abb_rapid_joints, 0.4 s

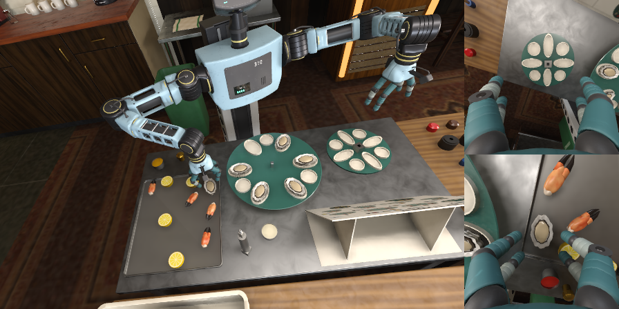R joints 67 92 -77 139 -97 83 -40, 317 -310 81, 0 0 -100, -6 -100 0, 57, tips 19 -37 130, 19 37 131, -19 36 131, -19 -36 131. L joints 110 68 -88 98 -80 109 -59, 451 355 272, 0 0 -100, 0 -100 0, 112, tips 19 66 131, 19 -66 131, -19 -66 131, -19 66 131. Torso joints 657. Base. Camera 864 -310 824, -63 14 -77, 39 91 -15
T_ROB_R: MoveAbsJ [66.8,92.0,-76.9,138.6,-97.3,82.7,-39.5], vmax, fine, tool0;
T_ROB_R: g_MoveTo 57.3;
T_ROB_R: Set_thumb [18.9,-36.9,130.4];
T_ROB_R: Set_index [18.6,36.7,130.8];
T_ROB_R: Set_middle [-18.6,36.4,130.7];
T_ROB_R: Set_ring [-18.6,-36.2,130.6];
T_ROB_L: MoveAbsJ [110.0,68.1,-88.3,97.6,-79.6,109.0,-58.6], vmax, fine, tool0;
T_ROB_L: g_MoveTo 111.7;
T_ROB_L: Set_thumb [18.6,66.1,131.0];
T_ROB_L: Set_index [18.6,-66.1,131.0];
T_ROB_L: Set_middle [-18.6,-66.1,131.0];
T_ROB_L: Set_ring [-18.6,66.1,131.0];
Set_torso [657.2];
Set_base [0.0,0.0,0.0];

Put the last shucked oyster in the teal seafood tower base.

T_ROB_R: MoveAbsJ [65.3,91.4,-78.1,138.2,-99.4,81.0,-38.8], vmax, fine, tool0;
T_ROB_R: g_MoveTo 54.9;
T_ROB_R: Set_thumb [18.9,-36.5,130.4];
T_ROB_R: Set_index [18.6,35.9,130.9];
T_ROB_R: Set_middle [-18.6,35.5,130.7];
T_ROB_R: Set_ring [-18.6,-35.3,130.6];
